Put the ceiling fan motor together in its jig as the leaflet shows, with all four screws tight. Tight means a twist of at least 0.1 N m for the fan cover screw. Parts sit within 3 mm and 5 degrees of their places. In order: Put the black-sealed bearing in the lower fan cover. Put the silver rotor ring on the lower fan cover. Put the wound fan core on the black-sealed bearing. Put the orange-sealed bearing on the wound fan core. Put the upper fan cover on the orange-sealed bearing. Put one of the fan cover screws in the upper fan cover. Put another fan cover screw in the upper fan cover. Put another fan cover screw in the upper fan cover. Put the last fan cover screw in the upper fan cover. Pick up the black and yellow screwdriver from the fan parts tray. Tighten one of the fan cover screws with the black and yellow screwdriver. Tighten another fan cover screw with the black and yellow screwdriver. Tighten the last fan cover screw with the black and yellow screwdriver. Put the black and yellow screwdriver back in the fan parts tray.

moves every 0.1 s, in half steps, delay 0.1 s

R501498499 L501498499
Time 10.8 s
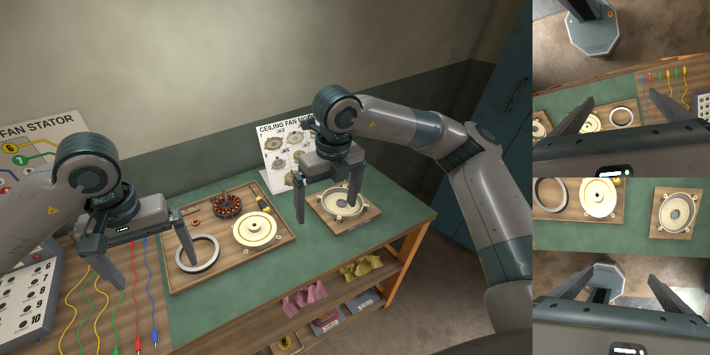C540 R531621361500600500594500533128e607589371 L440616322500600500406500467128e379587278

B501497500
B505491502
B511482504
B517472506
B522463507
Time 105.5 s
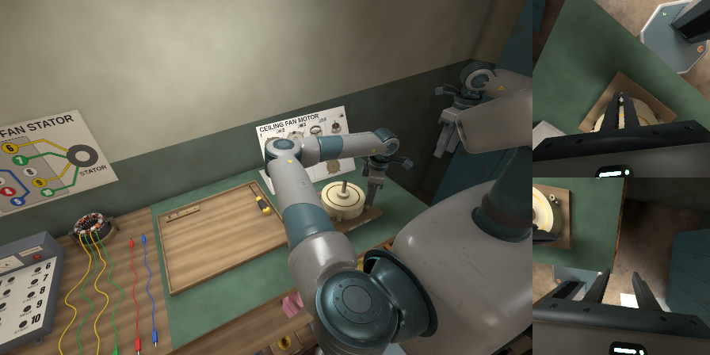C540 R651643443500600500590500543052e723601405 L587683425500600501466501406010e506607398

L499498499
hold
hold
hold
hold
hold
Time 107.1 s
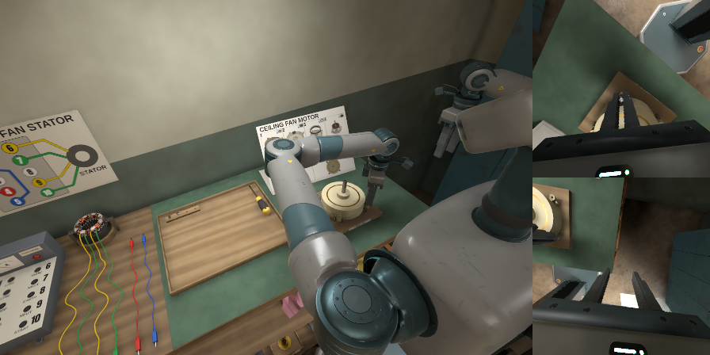C540 R651644443500600500590500543052e723601405 L587683425500600500466500406010e506607398

hold
L499502496
L497502494
hold
L497502497
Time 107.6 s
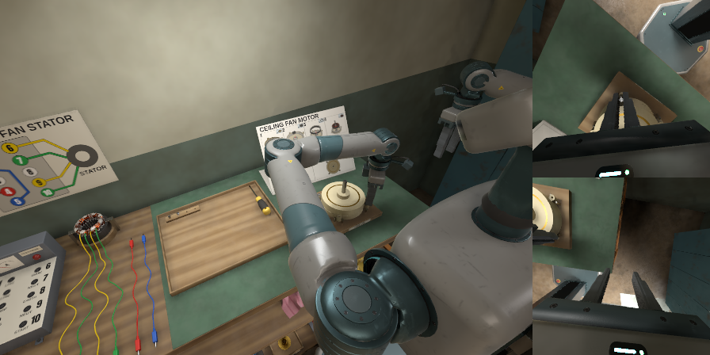C540 R651644443500600500590500543052e723601405 L587683425500600501466500406010e506607398

hold
L499500499
hold
L499502499
L497502497
L497504497
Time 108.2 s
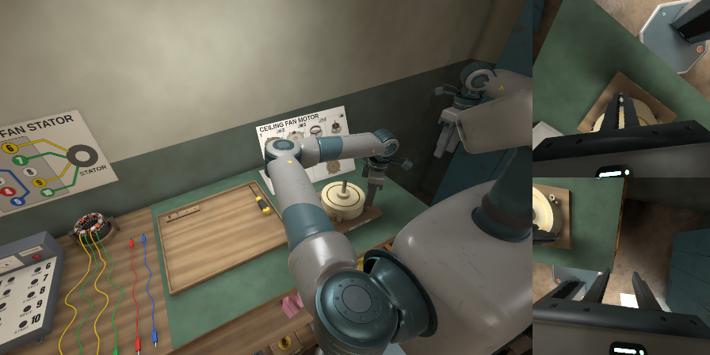C540 R651643443500600500590500543052e723601405 L586683425500600500466500406010e506607398

L497504497
L499504499
L499504499
hold
L499506499
hold
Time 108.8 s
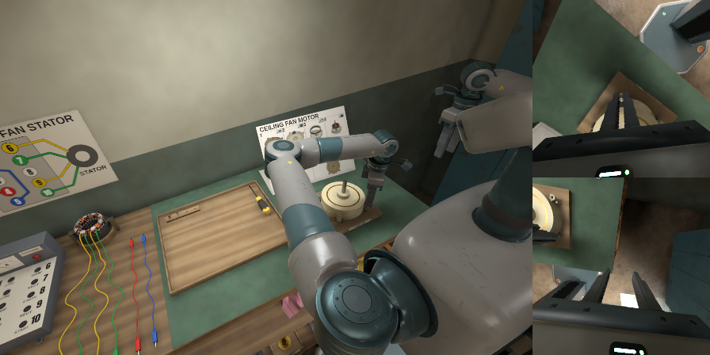C540 R651643443500600500590500543052e723601405 L586684425500600500466500406010e506608398

L500504497499500499500
L499502496
hold
L499498499500500500500
hold
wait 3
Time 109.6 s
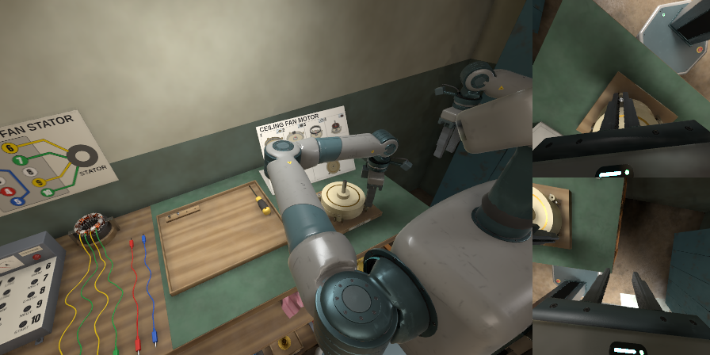C540 R651644443500600500590500543052e723601405 L586684425500600500466500406010e506608398

L499498499500500500515
L499498499500500500512
hold
hold
L500494497
L500476497
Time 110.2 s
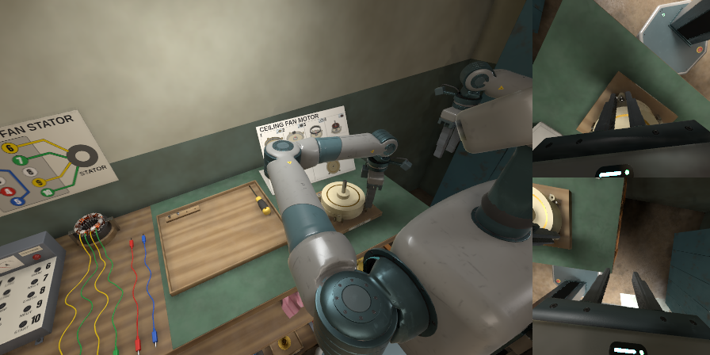C540 R651644443500600500590500543052e723601405 L586684425500600499466500406022e506608398

L499450496
L489420494
L474404489500496500500
L440416479500492500500
L405444468500488500500
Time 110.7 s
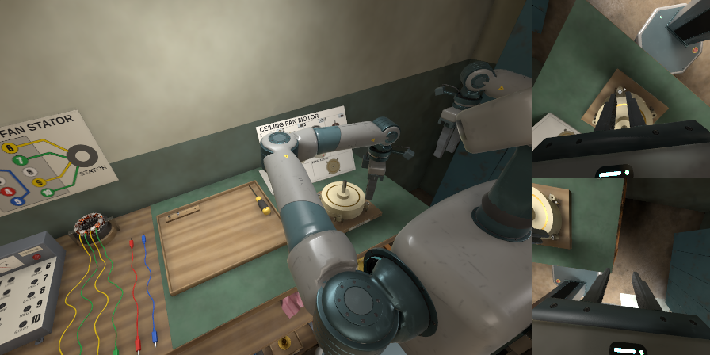C540 R651644443500600500590500543052e723601405 L584671424500600500468500405022e504601397

L380476462500486500500
L368496459500484500500
L367506460499484501500
L367510460499484501500
L367512463499484501500
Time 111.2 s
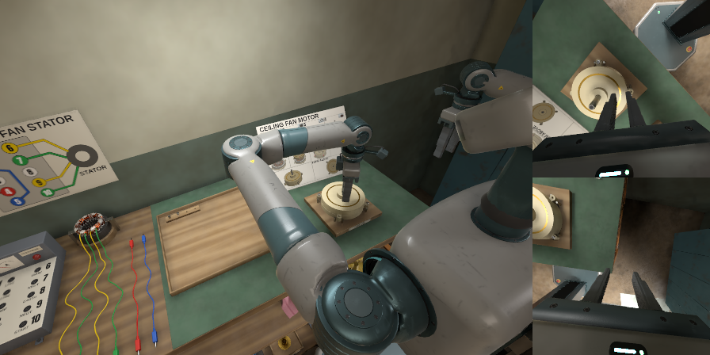C540 R651643443500600500590500543052e723601405 L558667416501600501478501402022e480597389

L365512464499484501500
L364512468499484501500
L364512471499484501500
L364510477499484501500e403504413
L363510480499484501500
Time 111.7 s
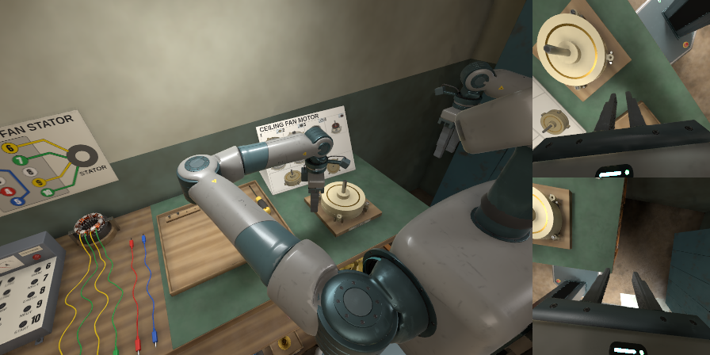C540 R651644443500600500590500543052e723601405 L529670410500600500490500401022e456599373

L363510482499484501500
L363512485500484500500
L362512492500484500500
L361510498501484501500
L361510504500484503500
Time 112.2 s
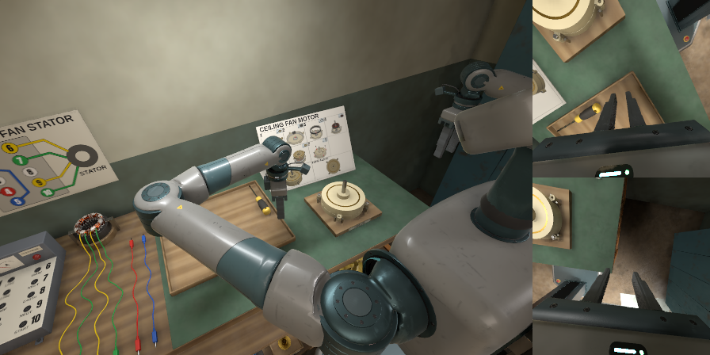C540 R651643443500600500590500543052e723601405 L500672407501600500502500400022e437601352

L364510506500484503500e461506432
Re497498503 L364510512500484500500e468502439
L364510518501484501500
L365512522501484501500
L365510528501484501500
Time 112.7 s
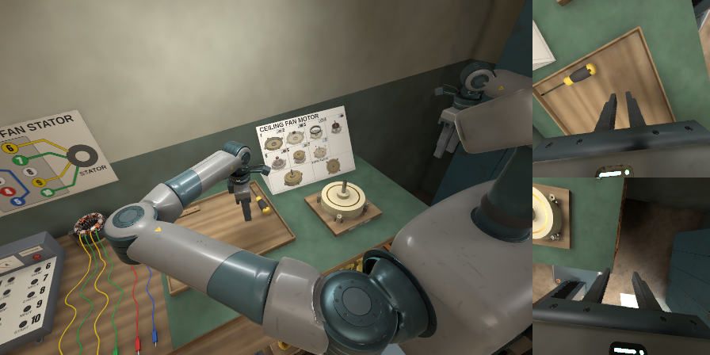C540 R651644443500600500590500543052e723601405 L470675409501600500514500401022e428603337

L367510531501484501500
L366510535501484501500
L370510539501484501500
L370510542501484501500
L372510545501484501500
